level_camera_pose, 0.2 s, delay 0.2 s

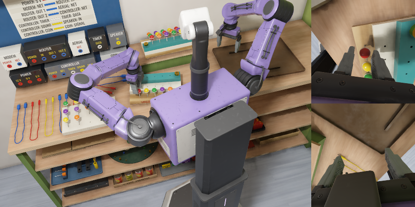R 298 988 1314, 0 100 0, 80 0 -60, 94. L -197 1059 1109, 0 100 1, 34 -1 94, 38. Base. Camera 1159, -7 73 68, 100 9 0
R575747578500600500580500440094 L451765527500600501534499594038 B500500500

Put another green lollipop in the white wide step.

L428761508500600500534500594038
